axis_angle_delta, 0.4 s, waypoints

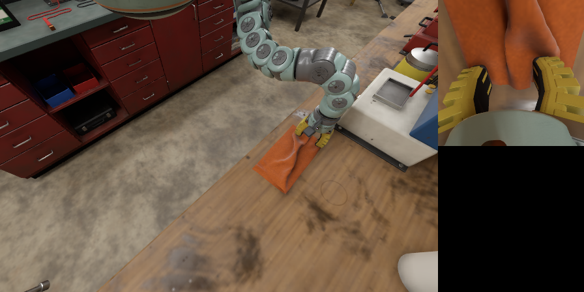R 502 -273 14, -1 0 -100, -80 61 0, 49. Camera 202 -629 522, -1 52 -85, 100 2 0

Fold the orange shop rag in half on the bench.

position: -0.7 0.6 -0.6; rotation: 0.62 0.25 -0.74 0.5; gripper: 5.8
